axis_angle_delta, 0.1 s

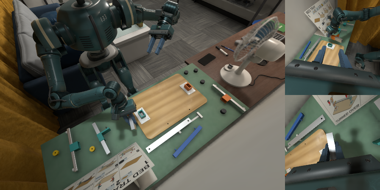R 561 -62 83, 45 9 -89, -30 -92 -25, 17. L 392 179 297, 40 -74 -54, -91 -26 -32, 42. Base. Camera 808 -127 697, -48 27 -83, 54 84 -4

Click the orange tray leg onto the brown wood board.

right position: -0.2 0.3 0.6; rotation: 0.69 0.27 -0.67 7.0; gripper: 0.1
left position: 2.3 -2.8 -0.5; rotation: 0.99 0.08 -0.15 4.7
base: 0.0 0.0 0.0
